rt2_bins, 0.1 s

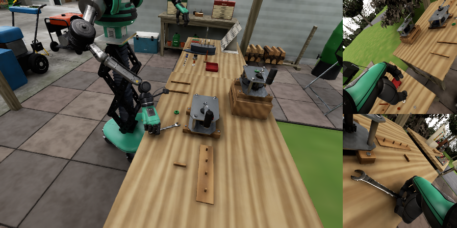R 390 -588 848, 0 0 -100, 54 -84 0, 1, tips 18 35 106, 18 57 109, 7 45 62, -10 43 56, -22 42 51. L 381 252 1173, 0 0 -100, -91 42 0, 36, tips 15 -22 124, 24 -72 125, 7 -73 125, -10 -40 66, -21 -39 60. Base. Camera 547 -1174 1447, -11 78 -62, 98 18 5

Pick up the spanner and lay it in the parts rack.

0 128 128 128 128 128 128 244 128 127 128 128 129 128 128 128 128 128 128 128 128 128 128 128 128 128 128 128 128 161 128 128 128 128 128 128 128 128 128 128 128 128 128 128 128 128 128 128
